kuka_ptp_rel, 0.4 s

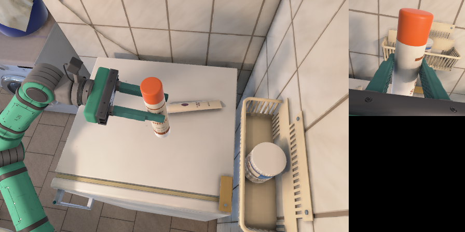R joints -41 104 45 98 -135 -56 -165, 517 -275 1570, 2 -97 -24, -100 -2 0, 47. Camera 268 -372 2056, 42 11 -90, 15 -99 -6

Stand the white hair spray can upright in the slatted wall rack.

PTP_REL {A1 10.66, A2 7.75, A3 2.62, A4 -14.24, A5 -0.81, A6 -2.07, A7 2.04}
GRIP(37.2)
